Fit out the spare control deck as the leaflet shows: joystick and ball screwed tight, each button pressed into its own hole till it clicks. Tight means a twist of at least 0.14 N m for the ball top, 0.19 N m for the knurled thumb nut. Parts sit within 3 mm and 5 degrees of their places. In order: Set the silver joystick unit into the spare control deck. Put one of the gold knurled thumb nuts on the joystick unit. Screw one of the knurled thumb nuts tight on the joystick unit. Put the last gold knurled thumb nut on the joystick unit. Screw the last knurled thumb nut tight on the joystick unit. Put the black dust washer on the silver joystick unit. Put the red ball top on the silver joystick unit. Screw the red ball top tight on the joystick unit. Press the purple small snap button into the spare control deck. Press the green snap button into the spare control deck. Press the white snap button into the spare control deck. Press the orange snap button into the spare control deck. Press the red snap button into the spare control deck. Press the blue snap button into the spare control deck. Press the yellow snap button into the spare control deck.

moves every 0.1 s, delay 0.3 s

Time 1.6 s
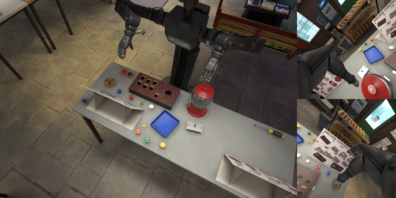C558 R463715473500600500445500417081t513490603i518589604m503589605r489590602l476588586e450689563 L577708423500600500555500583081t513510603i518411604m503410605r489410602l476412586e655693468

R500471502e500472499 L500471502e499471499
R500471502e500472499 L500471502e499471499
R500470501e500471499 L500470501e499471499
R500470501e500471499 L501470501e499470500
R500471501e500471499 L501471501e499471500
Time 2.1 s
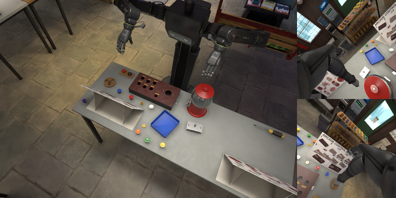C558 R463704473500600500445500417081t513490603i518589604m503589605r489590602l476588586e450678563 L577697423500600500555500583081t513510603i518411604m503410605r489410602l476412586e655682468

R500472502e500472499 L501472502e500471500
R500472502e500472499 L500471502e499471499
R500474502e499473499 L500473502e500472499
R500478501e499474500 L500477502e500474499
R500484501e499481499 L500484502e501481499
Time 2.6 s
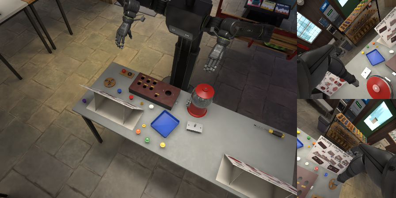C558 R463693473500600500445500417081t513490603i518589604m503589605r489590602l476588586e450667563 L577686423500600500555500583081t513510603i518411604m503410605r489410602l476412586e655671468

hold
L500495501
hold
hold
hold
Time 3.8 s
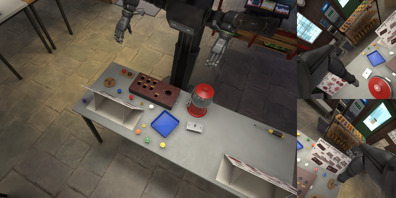C558 R463685473500600500445500417081t513490603i518589604m503589605r489590602l476588586e450658563 L577678423500600500555500583081t513510603i518411604m503410605r489410602l476412586e656662468

B505499540
B506499548
B506500555
B507500561
B508500568
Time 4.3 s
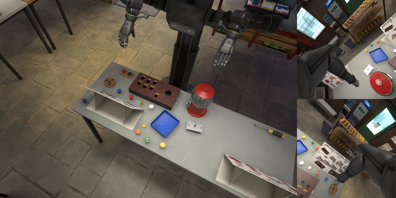C558 R470685463500600500452500412081t513490603i518589604m503589605r489590602l476588586e450658551 L589677423500600500548500588081t513510603i518411604m503410605r489410602l476412586e663662474

B509500574
B509500578
B509499581
B510499583
B510500585
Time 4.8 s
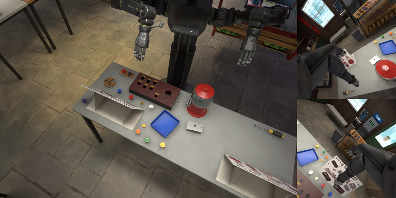C558 R494685439500600500474500403081t513490603i518589604m503589605r489590602l476588586e454658520 L619677428500600500526500597081t513510603i518411604m503410605r489410602l476412586e679662494

B510500586
B510500585
B510500584
B509500581
B509500578
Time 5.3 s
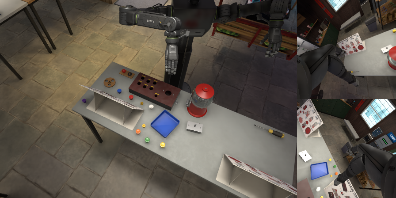C558 R532685417500600500504500400081t513490603i518589604m503589605r489590602l476588586e470658482 L655677443500600500496500600081t513510603i518411604m503410605r489410602l476412586e692662525

B509500573
B508499568
B507499562
B506500555
B505500548
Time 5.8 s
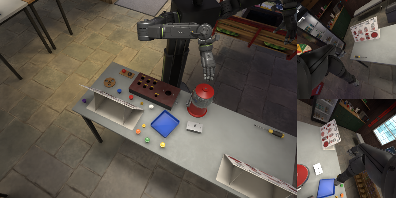C558 R574685408500600500532500405081t513490603i518589604m503589605r489590602l476588586e495658452 L684677468500600500468500595081t513510603i518411604m503410605r489410602l476412586e696662557

B505500540
B504500532
B503500523
B501499513
hold
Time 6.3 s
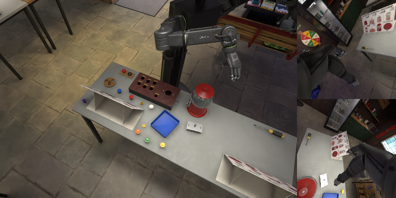C558 R602685408500600500550500413081t513490603i518589604m503589605r489590602l476588586e516658437 L698677489500600500450500587081t513510603i518411604m503410605r489410602l476412586e693662579

hold
hold
hold
hold
hold
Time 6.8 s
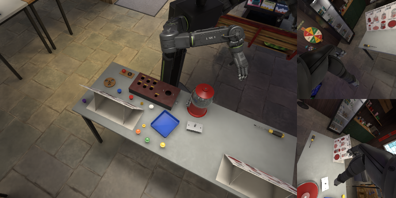C558 R609685409500600500554500416081t513490603i518589604m503589605r489590602l476588586e521658434 L701677494500600500446500584081t513510603i518411604m503410605r489410602l476412586e692662583

hold
hold
hold
hold
L498500499500501499500
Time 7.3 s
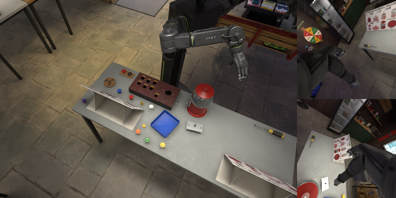C558 R609685409500600500554500416081t513490603i518589604m503589605r489590602l476588586e521658434 L701678493500600500446500584081t513510603i518411604m503410605r489410602l476412586e692662583

L498502497501502499500
L496504494502504498500e502499493
L495507492502506497500e504502490
L493509489503509496500e505503487
L492512486503511495500e506505485
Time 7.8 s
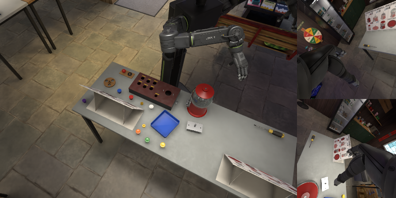C558 R609685409500600500554500416081t513490603i518589604m503589605r489590602l476588586e521658434 L701678493501600501447500585081t513510603i518411604m503410605r489410602l476412586e692662583

L490514483504513495500e507506482
L488517480504515494500e508508479
L487520478504517494500e508509477
L485523476504519494500e509513475
L483526475503520495500e510518474
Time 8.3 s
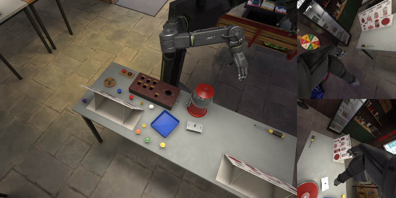C558 R608685409500600500554500416081t513490603i518589604m503589605r489590602l476588586e521658434 L698682488507600505458498591081t513510603i518411604m503410605r489410602l476412586e694663578

L480529474503522495500e510522472
L479532474502523495500e510527472
L478535474501524496500e509531472
L477537474500524497500e508536472
L476539476499524499500e507542475
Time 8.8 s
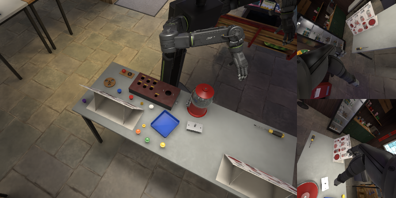C558 R608685409500600500554500416081t513490603i518589604m503589605r489590602l476588586e521658434 L693692478516598507483495598081t513510603i518411604m503410605r489410602l476412586e697668569

L477540478497524500500e505548476
Re501499500 L478541481496523500500e503554481
L481543484494521501500e500558487
L483544488493519502500e496562491
L488545492492516503500e493562499
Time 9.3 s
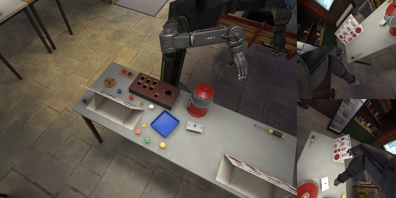C558 R608685409500600500554500416081t513490603i518589604m503589605r489590602l476588586e521658434 L685706468520598501515496599081t513510603i518411604m503410605r489410602l476412586e700681559

L492545497492513503500e489564504
L498547502492510503500e485564511
L503547508493506503500e481563516
L506548514494501507500e477561523
L509548520495495510500e473558528
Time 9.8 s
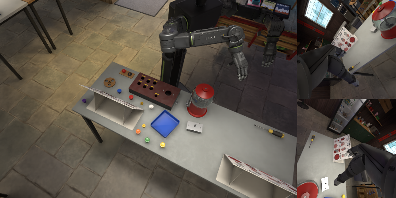C558 R608685409500600500554500416081t513490603i518589604m503589605r489590602l476588586e521658434 L680723463517598487537505593081t513510603i518411604m503410605r489410602l476412586e699704556

L512548527497490512500e469554533
L515548533499487513500e467548538
L519549540501484512500e465541542
L522549546502483510500e463535544
L524548552504482508500e463528546
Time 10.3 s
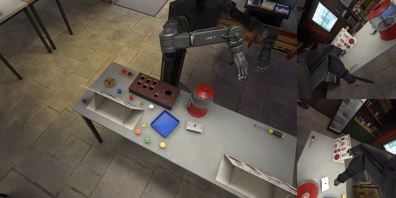C558 R608685409500600500554500416081t513490603i518589604m503589605r489590602l476588586e521658434 L683741468506598480535517592081t513510603i518411604m503410605r489410602l476412586e691727565

L524545556505482507500e463521546
L524542560506482505500e464514546
L523539562507482503500e466508545
L521535563508483502500e468503542
L519531562509485501500e471499539
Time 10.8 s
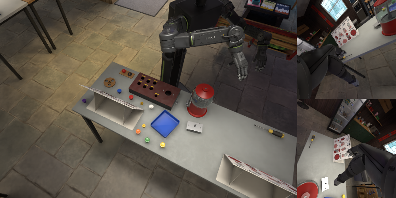C558 R608685409500600500554500416081t513490603i518589604m503589605r489590602l476588586e521658434 L691759486498598482511518598081t513510603i518411604m503410605r489410602l476412586e677740582

L517526559509486500500
L515522555509488499500
L512517550508490499500
L510513543507491499500
L507509536506493499500
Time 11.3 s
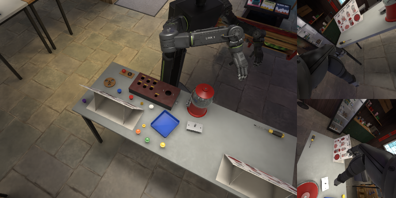C558 R608685409500600500554500416081t513490603i518589604m503589605r489590602l476588586e521658434 L699772510498600491490509599081t513510603i518411604m503410605r489410602l476412586e663742599

L505506527505495499500
L503504518e496494510
L501502510502498499500
L500501505
hold
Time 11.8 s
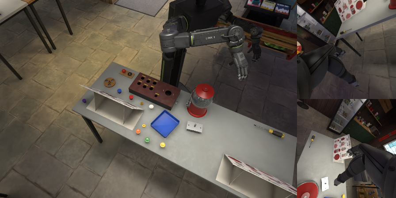C558 R608685409500600500554500416081t513490603i518589604m503589605r489590602l476588586e521658434 L702776526500600499479501598081t513510603i518411604m503410605r489410602l476412586e656740608

hold
hold
hold
hold
L498498501
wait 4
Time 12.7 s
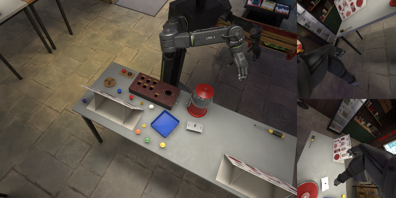C558 R608685409500600500554500416081t513490603i518589604m503589605r489590602l476588586e521658434 L703777527500600500478500598081t513510603i518411604m503410605r489410602l476412586e656739609

hold
Ri501500500r500487501l500496502
Ri502500500m501500500r500463494l502476506
Rm502500500r502448471l505451493
Rr502459456l506451469
Rr502483464l504472462
Rr501497483l501493472
